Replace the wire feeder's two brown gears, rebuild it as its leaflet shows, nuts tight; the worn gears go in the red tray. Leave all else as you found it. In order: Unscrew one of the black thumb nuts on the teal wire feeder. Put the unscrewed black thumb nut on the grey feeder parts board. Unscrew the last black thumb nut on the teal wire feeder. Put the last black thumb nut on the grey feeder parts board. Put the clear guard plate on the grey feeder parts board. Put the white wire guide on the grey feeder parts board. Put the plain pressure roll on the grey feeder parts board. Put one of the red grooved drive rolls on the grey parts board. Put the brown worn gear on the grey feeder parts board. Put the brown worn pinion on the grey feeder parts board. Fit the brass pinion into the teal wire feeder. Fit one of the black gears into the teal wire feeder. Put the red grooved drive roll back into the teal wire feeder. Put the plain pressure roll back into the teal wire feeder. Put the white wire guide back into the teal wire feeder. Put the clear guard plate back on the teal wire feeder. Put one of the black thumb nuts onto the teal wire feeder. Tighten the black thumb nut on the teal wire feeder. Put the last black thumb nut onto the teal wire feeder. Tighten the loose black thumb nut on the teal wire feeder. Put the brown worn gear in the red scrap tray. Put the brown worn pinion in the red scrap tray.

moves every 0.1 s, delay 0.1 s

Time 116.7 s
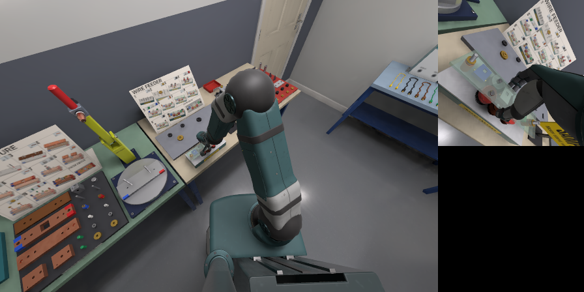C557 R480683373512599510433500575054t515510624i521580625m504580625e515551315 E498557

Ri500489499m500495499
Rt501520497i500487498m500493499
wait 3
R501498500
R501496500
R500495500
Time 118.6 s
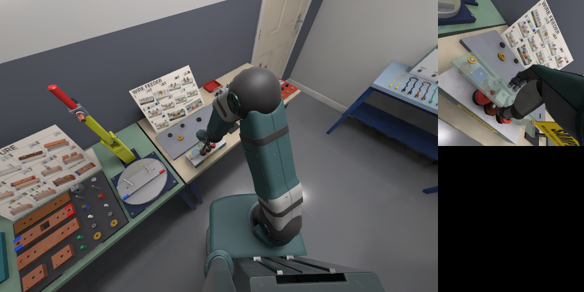C557 R480678373512599510433500575053t515512624i522579625m504580625e517548311 E498557

R500490500
R501491500
R500491500
R500491500
R498493501500499499500
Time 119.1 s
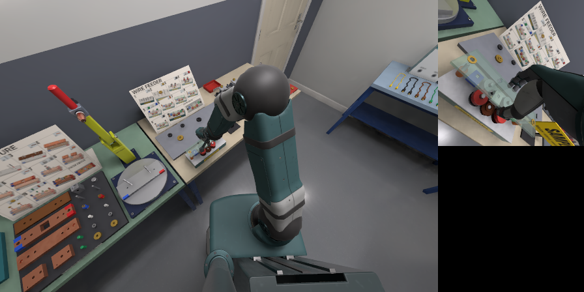C557 R480674373512599510433500575053t515512624i522579625m504580625e519546308 E498557

R496494503
R492495506500499500500
R488496509500499500500
R484497512500498500500
R481498514500498500500
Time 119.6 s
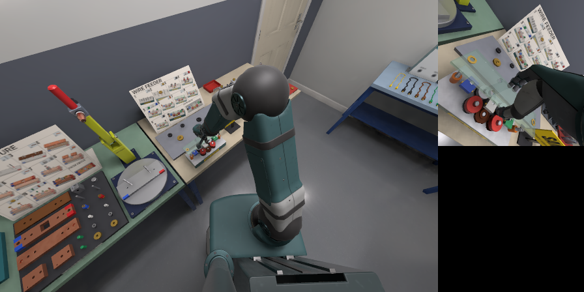C557 R475671376512599511432501573053t515512624i522579625m504580625e518546308 E498557

R479498515500498500500
R477498516500498500500
R477499516501498501500
R477500516501498501500
R476500516500498500500
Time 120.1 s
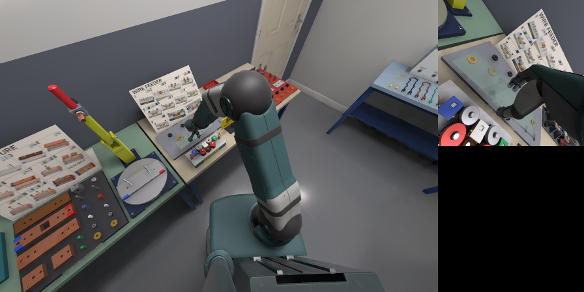C557 R464671385512599511429500570053t515512624i522579625m504580625e513551312 E498557

R476499517500498500500
R476499517501498500500
R477499516501498501500
R477499516
R476499517500498500500
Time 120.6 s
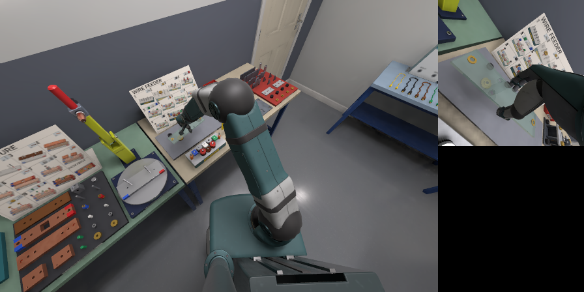C557 R449671395511599512426500568053t515512624i522579625m504580625e506559319 E498557

R476500517
R477500516
R477500516501499501500
R477501516501498500500
R479504514
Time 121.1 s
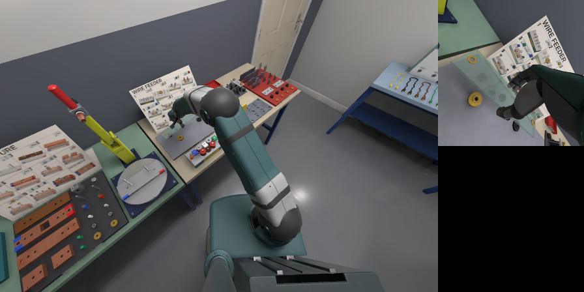C557 R438671404511599512424500566053t515512624i522579625m504580625e501567323 E498557

R482508512
R486511510501499501500
R488514508
R491517506
R493520505
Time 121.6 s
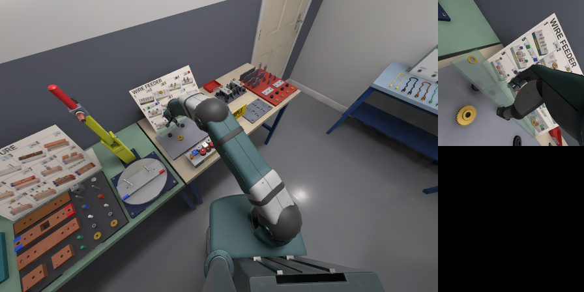C557 R429677410510599512423500564053t515512624i522579625m504580625e495578327 E498557

R496521503500500500500
R498521502
R499517500
R500513500
R501509500
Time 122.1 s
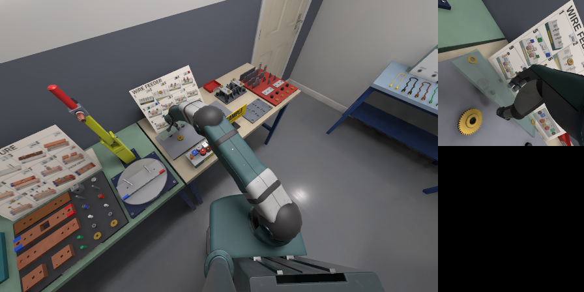C557 R427689411511599512423500564053t515512624i522579625m504580625e493588331 E498557

R501505500
R500501500
hold
hold
R500502499
R500505499
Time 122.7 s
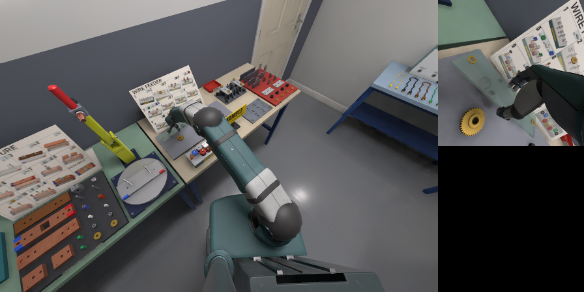C557 R427690411510599512423500564053t515512624i522579625m504580625e492589331 E498557

R500506499
R500506499
R501505500
R501504500
hold
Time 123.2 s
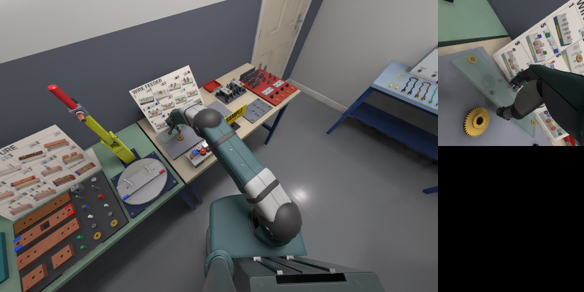C557 R428694411510599512423500564053t515512624i522579625m504580625e492592331 E498557

hold
R500500500t501515498i499490499m500495499
Rt500505500i500497500m500498500
Rt500499500i500501500m500501500
Rt500497500i500503500m500503500
Rt500496500i500505500m500505500
Rt500493500i500510500m500508500
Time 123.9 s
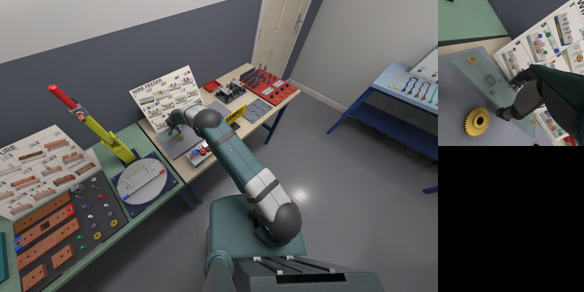C557 R427694411510599512423500564058t515509624i521582625m504582625e492592331 E498557

Rt500495500i500507500
hold
hold
hold
R500497500t500501500
R500493500
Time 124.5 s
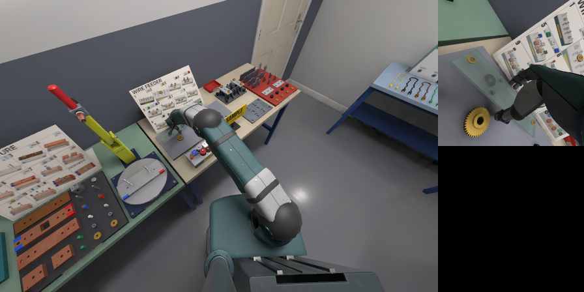C557 R428694411510599512423500564070t515504624i521589625m504589625e492592331 E498557

R500489500
R500486499
R501488499
R501492500
R500496500
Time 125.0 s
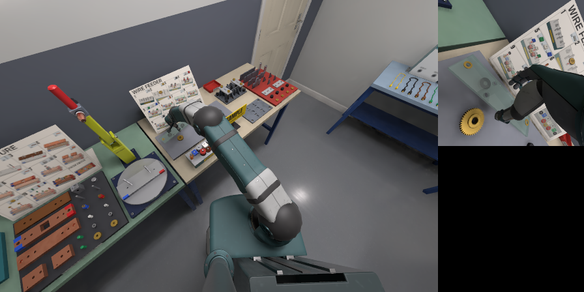C557 R428688411510599512423500564070t515504624i521589625m504589625e493587330 E498557

hold
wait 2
Rt500499500i499501500m500499500
Rt500496500i498505500m500488498
Rt500490500i496511500m501466482
Rt500486499i495513499m502460463
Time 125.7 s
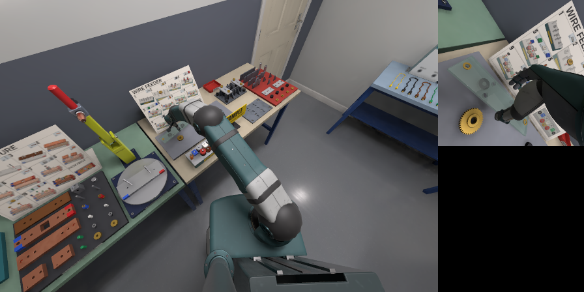C557 R427688411510599512423500564070t515503624i520591625m504586625e493587330 E498557

Rt500488499i496510498m502470459
Rm501488472
hold
Rm500499494
Rm500500495
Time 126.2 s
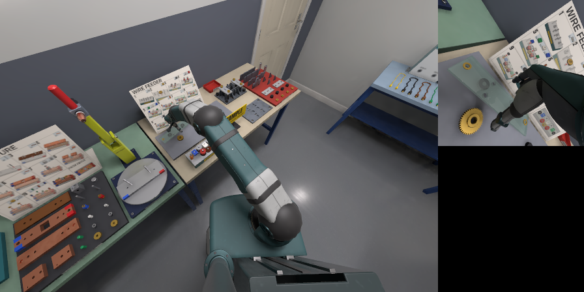C557 R427688411510599512423500564070t515488623i515604624m506544579e493587330 E498557

hold
hold
R501494500
R503488499t500510501i500493501
R509482494t500516501i500487501
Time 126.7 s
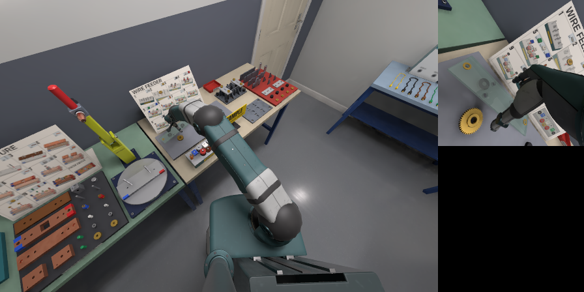C557 R428686411510599512423500564070t515489623i515604624m506544574e493585330 E498557

R517481488t500515501i500489500
R527484481500501500500t500512500i500494499
R537490475500502500500t500513500i500492499
R542496471499503500500t500513500i500489500
R544499469499503500500t500505500i500488500
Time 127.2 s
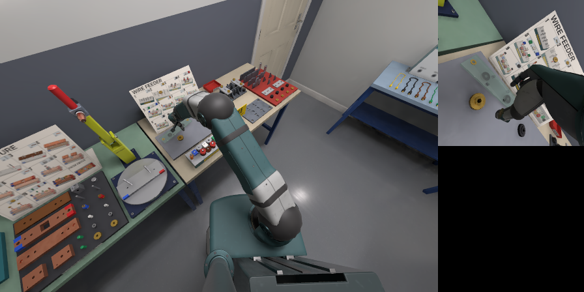C557 R439678403510599513424499565042t515509624i515588626m506544574e499571325 E498557

R545500469499503499500t500502500i500495500
R546501468499503499500t500502500i500496500
R545501469499504500500
R545501470499504500500t500501500i500497500
R540502473499504499500t501507499i501491499m500500498
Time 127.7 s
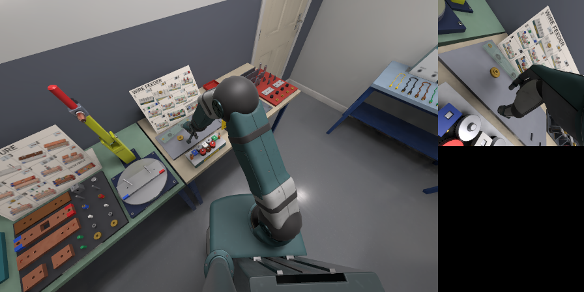C557 R463678385511599512429499570028t515517625i515577626m506544574e510555317 E498557

R535504477499504499500t500501500i499500500m501500500
R524506485i499502500m500500501
R513507492500501500500
R506505497
hold
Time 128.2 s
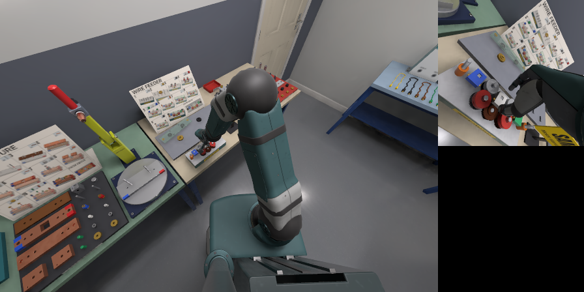C557 R478680374512599511433500574026t515519624i515575625m506544574e515550313 E498557

hold
Rt500501500i500499500
Rt501506499i501495499m500500499
Rt500501500i500499500m501500500
R500500500500500500500t500506499i500494499m500500499
Rt500498500i500501500m500500501
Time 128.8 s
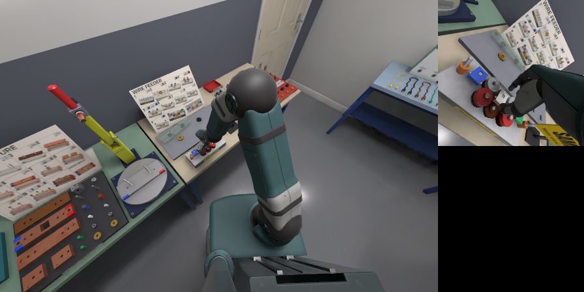C557 R479681374512599511433500574022t515521624i515574625m506544574e516550314 E498557

hold
hold
R500504500
R500508500499500500500
R500510500
R500509499
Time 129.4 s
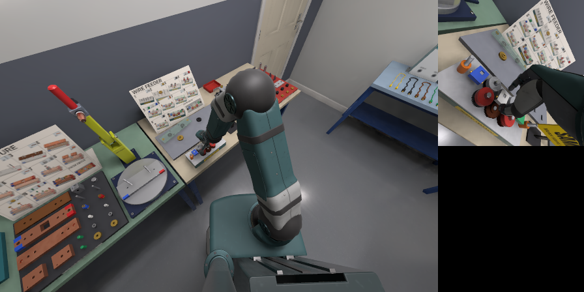C557 R479683374512599511433500574024t515520624i516574625m506544575e515551315 E498557

R500505500
hold
hold
Rt500504500i500497500
hold
Rt500504500i500497500
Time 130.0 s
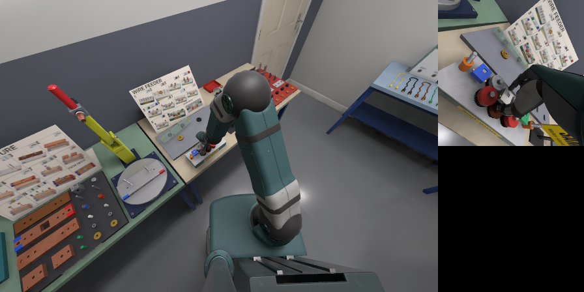C557 R479685374512599510433500574021t515522624i516573625m506544575e514553316 E498557

Rt500503500i500497500
Rt500503500
Rt499498500i499497500
Ri499497500
Rt500499500i500501500
Rt501506499i501497499m500500499
Rt501511498i501492498m500500497
Rt501514497i501489497
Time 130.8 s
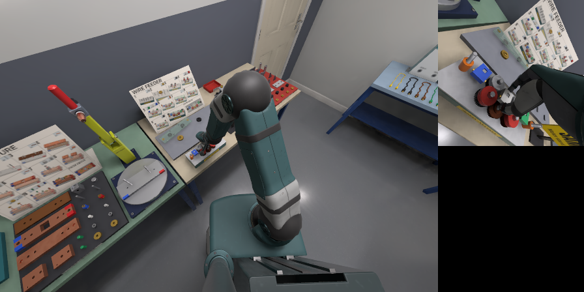C557 R479685374512599510433500574017t515524624i516569625m506544574e514553316 E498557

Ri501489498m500500497
Rm500500497
Rm500500497
Rm500500497
Rm500500497
hold
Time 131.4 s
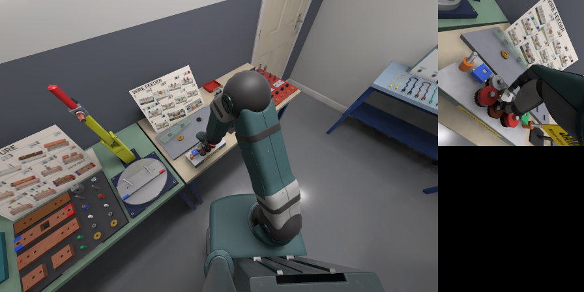C557 R479685374512599510433500574015t515526624i515568625m506544568e514553316 E498557

Rm500500497
R501500500500500500500
Rm500500497
hold
hold
R500496500t500511498m500501499
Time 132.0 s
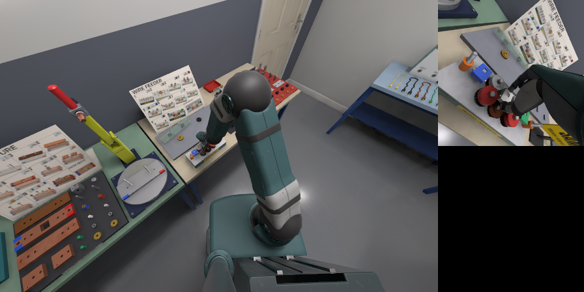C557 R479685374512599510433500574015t515526624i515568625m506544564e514553316 E498557

R500491500
R500488500
R500487501
R497487503
R492488506500499500500
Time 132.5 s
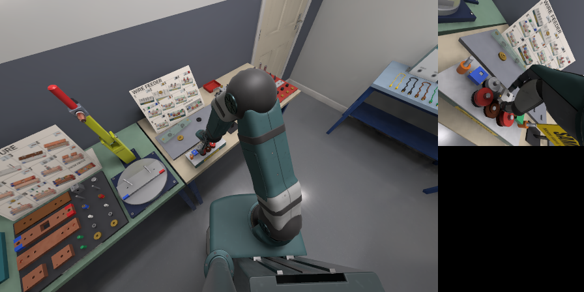C557 R479680374512599510433500574015t515526624i515568625m506545563e516550313 E498557

R482491512500498500500
R472494519500497500500
R464498524500496500500
R461503525500496500500
R466512521500497500500
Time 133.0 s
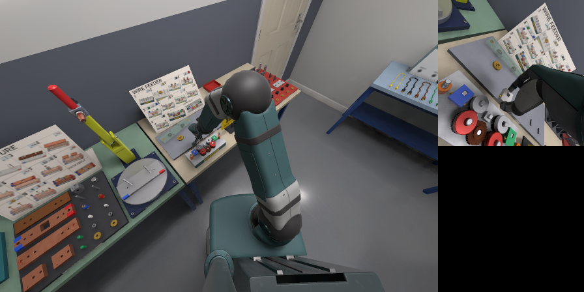C557 R467676382512599511430501571015t515526624i515568625m506545563e512553315 E498557

R474520516500498501500
R483528510501499501500
R490533505501499501500
R495529502
R498521500
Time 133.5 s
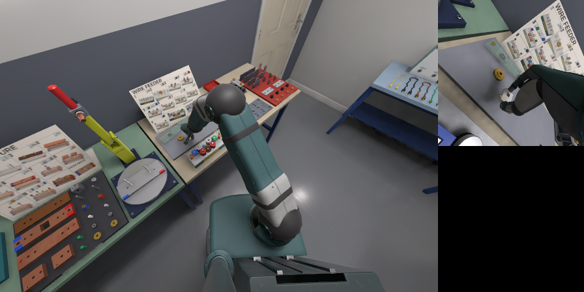C557 R454690390511599511427501568015t515526624i515568625m506545563e502568324 E498557

R500514499
R500509499
R500504500
hold
hold
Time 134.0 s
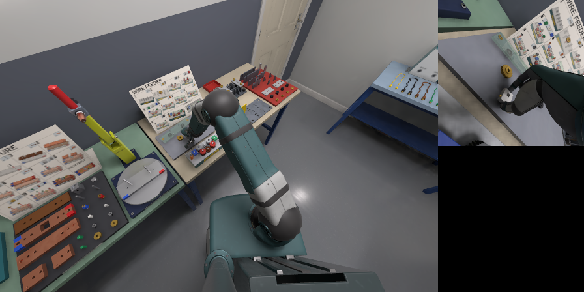C557 R454696391511599512427500568015t515526624i515568625m506545563e501571326 E498557

Rt501508498i501492498
Rt500503499i500497499
Rt500499500i500501500
Rt500497500i500503500
Rt500495500i500505500
Rt500493500i500507500m500499505
Rt500495500i500504500m500499506
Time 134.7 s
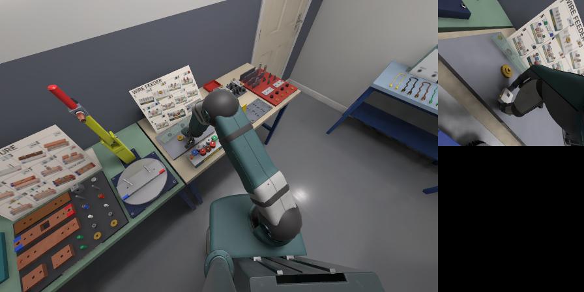C557 R454696390511599512427500568023t515520624i515574625m506544564e501571326 E498557

Rm500500507
Rm500500506
Rt501500500m500500505
hold
Rm500500502
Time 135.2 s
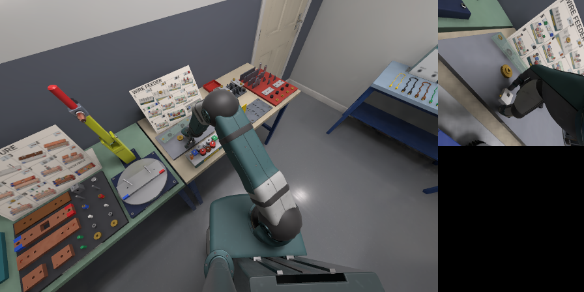C557 R454696390511599512427500568026t515518624i515575625m506544574e501571326 E498557

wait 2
R500495500
R500488500
R501478500
R503472499
R507470498
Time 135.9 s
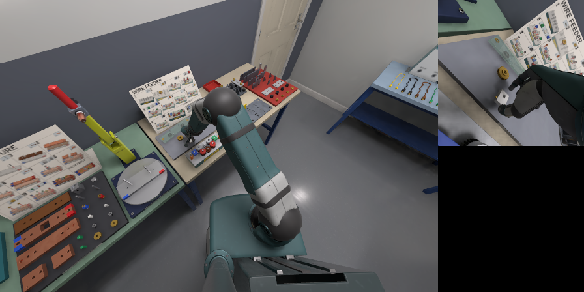C557 R454689390511599512427500568026t515518624i515575625m506544574e504565323 E498557

R510472498500502500500t500501500
R512481498498506503500
R511489499498510506500
R511493499497513509500
R512495498497515510500
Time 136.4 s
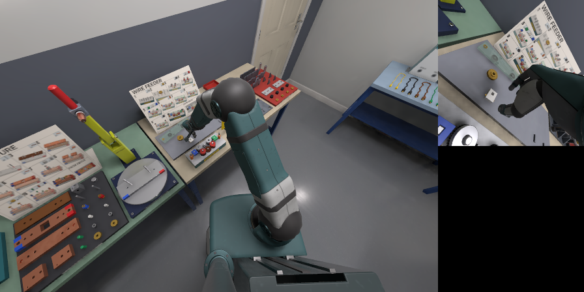C557 R459678389507599510433498574026t515519624i515575625m506544574e508558319 E498557

R512495498497514510500
R513496498497514510500
R514497497497514510500
R515499497497514510500
R516500497497514510500
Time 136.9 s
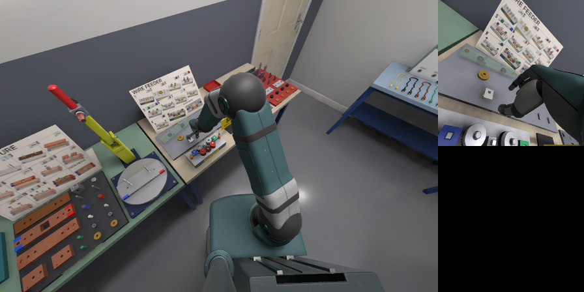C557 R466676387488599504460491591026t515519624i515575625m506544574e513554317 E498557

R517500497497514510500
R517500496497514510500
R516501496497513510500
R515501497497513510500
R515501497497513510500
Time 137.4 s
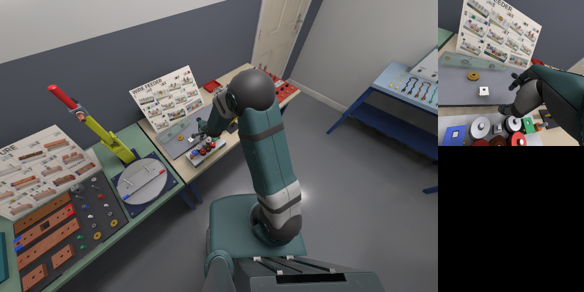C557 R473676386471596504484491598026t515519624i515575625m506544574e516552317 E498557

R515501497497513510500
R513501497497512510500
R512502497497512510500
R512502498497512510500
R512502498498510508500
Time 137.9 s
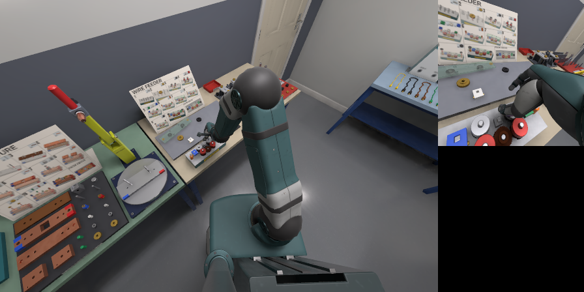C557 R479676384454589508510496599026t515519624i515575625m506544574e519552318 E498557

R512503497498507505500
R511505497499504502500
R509506497500502501500
R506504499
hold
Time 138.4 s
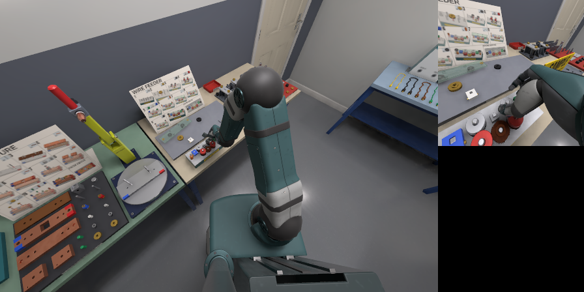C557 R485678382448584512522500597026t515519624i515575625m506544574e521553319 E498557

R500500500500500500500
hold
R500500500
R500503500
R500507499
R499512499
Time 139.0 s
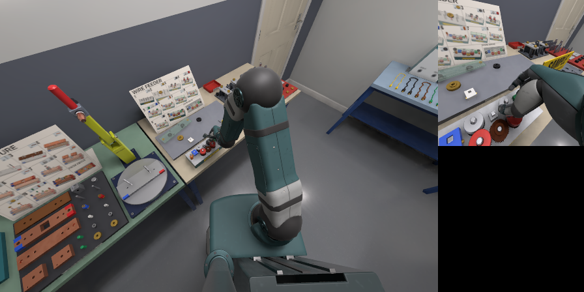C557 R485679382448584512522500597026t515519624i515575625m506544574e520553320 E498557

R499514500
R500512500
R500508500
hold
hold
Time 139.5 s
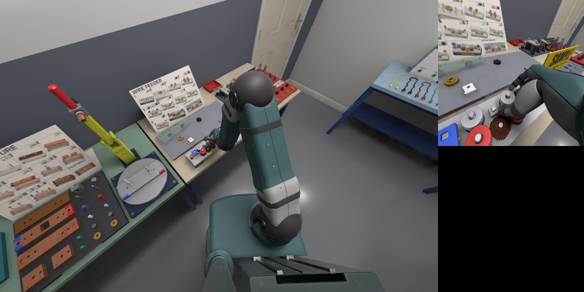C557 R485685382448584512522500597026t515519624i515575625m506544574e518558324 E498557

Rt500504500i500496500
hold
Rt500504500i500496500
Rt500503500i500496500
Rt500499500i500496500
Rt500499500i500501500
Rt500505499i500496499m500500499
Rt500510498i501491498m500500497
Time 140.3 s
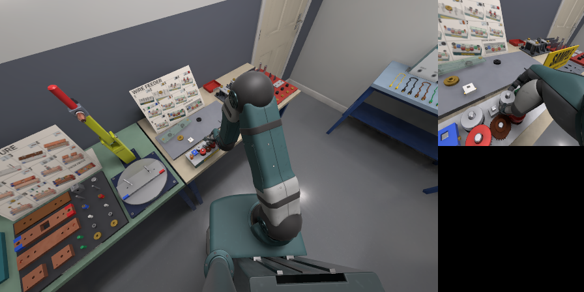C557 R485685382448584512522500597021t515521624i515571625m506544574e519558324 E498557

Rt501514497i502488497
Rt501512498m500500497
Rt501512498i501488498m500500497
Rm500500497
Rm500500497
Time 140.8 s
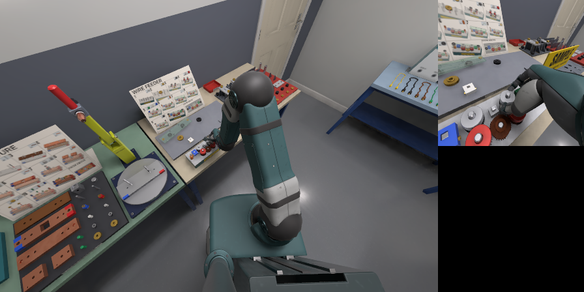C557 R485685382448584512522500597017t515524624i516569625m506544569e519558324 E498557

Rm500500497
R501496500
R501492500m500500497
R500489499
R500488499
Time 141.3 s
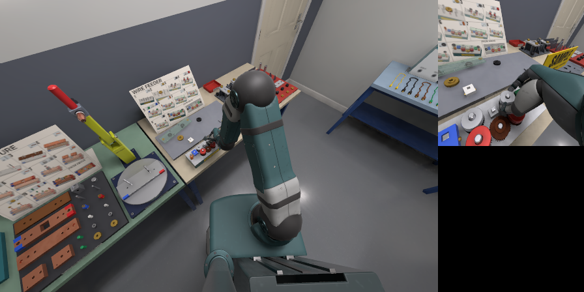C557 R485683382448584512522500597017t515524624i515569625m507544566e519557323 E498557

R500487500m500501498
R500487501
R497488504
R492490508500499500500
R483493517500498500500
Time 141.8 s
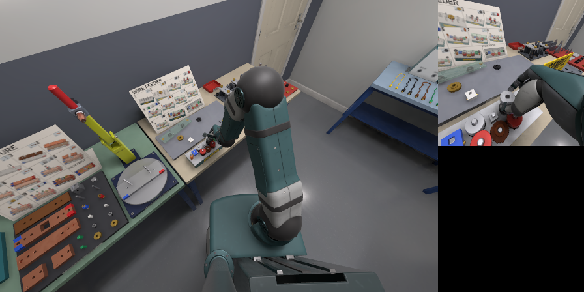C557 R485677383448584512522500597018t515524624i515569625m507545563e521552319 E498557

R476497525500497500500
R472501529500497500500
R472506529
R477514524500498500500
R483522517
